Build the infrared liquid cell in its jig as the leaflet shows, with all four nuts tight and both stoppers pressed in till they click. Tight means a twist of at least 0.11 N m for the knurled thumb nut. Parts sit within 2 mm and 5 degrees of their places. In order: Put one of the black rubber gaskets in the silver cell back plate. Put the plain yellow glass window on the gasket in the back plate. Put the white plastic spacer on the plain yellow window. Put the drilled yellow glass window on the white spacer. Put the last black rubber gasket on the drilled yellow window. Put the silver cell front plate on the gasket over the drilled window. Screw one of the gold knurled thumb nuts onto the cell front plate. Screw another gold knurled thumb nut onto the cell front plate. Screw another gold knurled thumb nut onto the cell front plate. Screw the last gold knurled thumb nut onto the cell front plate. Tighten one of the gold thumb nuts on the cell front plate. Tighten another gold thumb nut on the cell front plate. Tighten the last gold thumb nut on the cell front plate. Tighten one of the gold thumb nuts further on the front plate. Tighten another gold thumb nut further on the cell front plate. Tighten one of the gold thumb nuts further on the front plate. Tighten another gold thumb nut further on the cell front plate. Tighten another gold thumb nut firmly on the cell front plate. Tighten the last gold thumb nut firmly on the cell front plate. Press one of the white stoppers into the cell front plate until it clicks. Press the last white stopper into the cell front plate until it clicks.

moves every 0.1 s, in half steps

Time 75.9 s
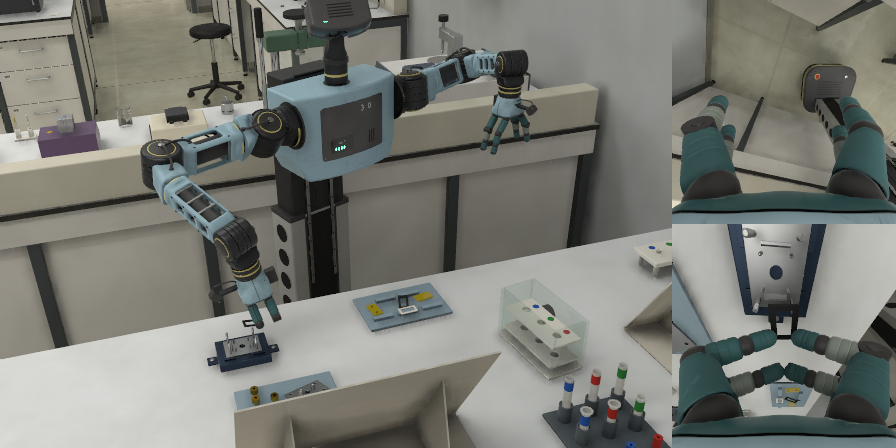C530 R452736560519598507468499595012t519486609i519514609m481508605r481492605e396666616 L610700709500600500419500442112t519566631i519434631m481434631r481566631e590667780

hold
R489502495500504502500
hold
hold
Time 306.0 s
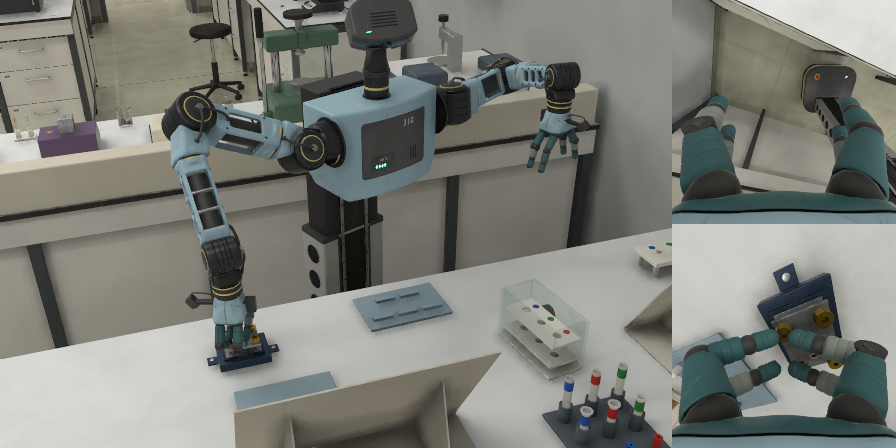C530 R438740547504600499512500599007t519488610i519512609m481511609r481490609e418635601 L634700678500600500419500442112t519566631i519434631m481434631r481566631e614667748

R500500502500504500500i500501500m500496500r500505500
Rm500496501
Rm500496501r500504501
Rt500502499i500497499m500499499r500501499
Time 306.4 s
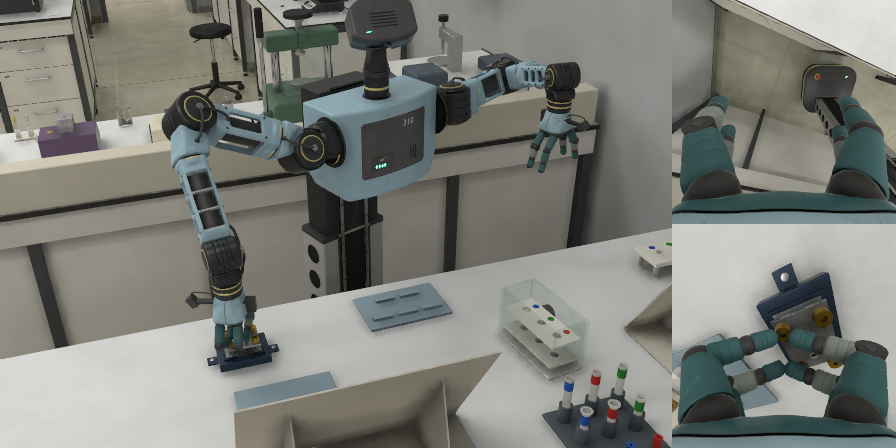C530 R438741547504600499514500599009t519487609i519512609m481507610r481494610e418635601 L634700678500600500419500442112t519566631i519434631m481434631r481566631e614667748

Rt500503498i500495497m500497497r500503497
Rt500503498i500495497r500503496
R500500500500504500500t500503499i500495498r500504497
R500500498500516500500i500495497m500496497
R499500496500530500500t500504498r500504497
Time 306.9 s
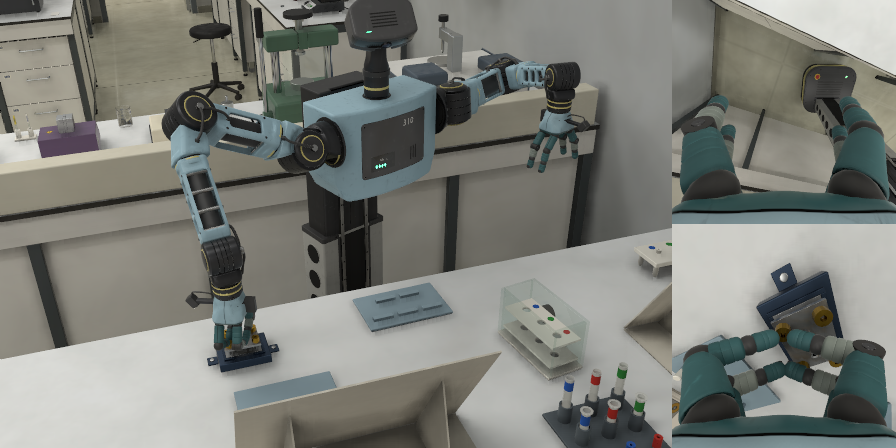C530 R438740546504600499518500598006t519488609i519510609m481507608r481495608e418635601 L634700678500600500419500442112t519566631i519434631m481434631r481566631e614667748

R497500495500542500500i500494496m500495497r500505497
R498500493500548500500i500493495m500495496r500506496
R498500493500550500500t500505497i500492495m500494496
R496500493500550500500
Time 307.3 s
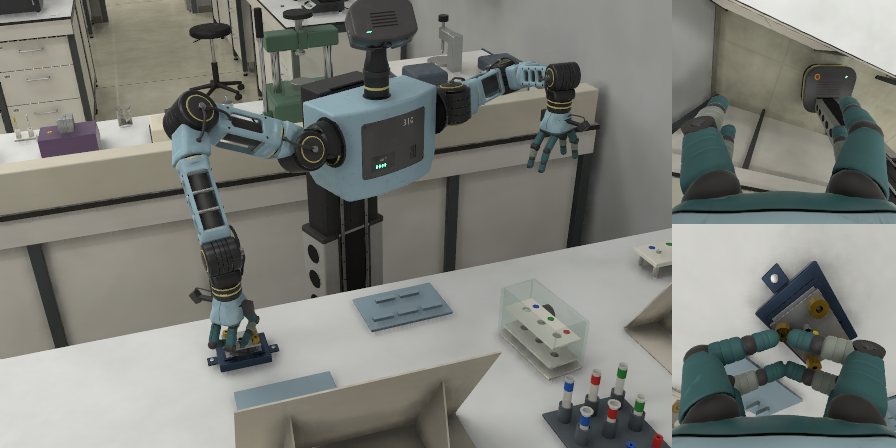C530 R438740545503600499543500590006t519489609i519510609m481506608r481495608e419634600 L634700678500600500419500442112t519566631i519434631m481434631r481566631e614667748

R495500495500550500500t500506496i500491494m500493495r500507495
R495500495500548500500
R495500495500540500500i500490493m500492494r500508494
R497500497500530500500t500507495i500489492r500508493
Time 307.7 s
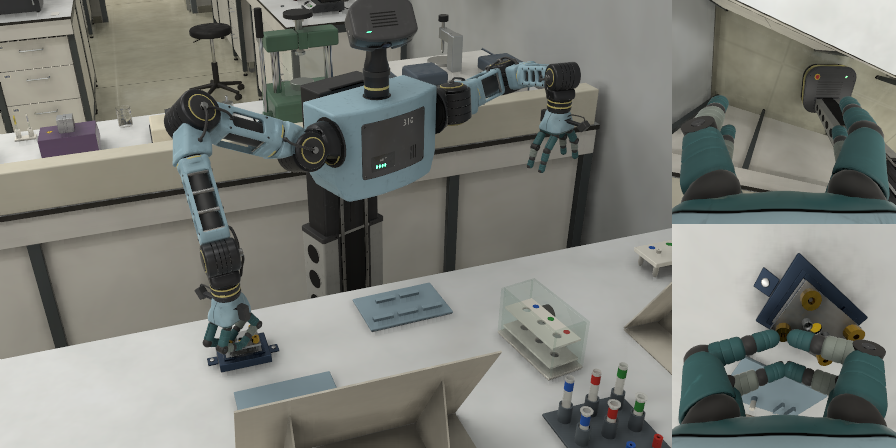C530 R437740544503600498564500577006t519489609i519511609m481506608r481495608e420633599 L634700678500600500419500442112t519566631i519434631m481434631r481566631e614667748

R496500499500522500500m500491493r500509493
R496500499500518500500
R500500502500496500500
hold
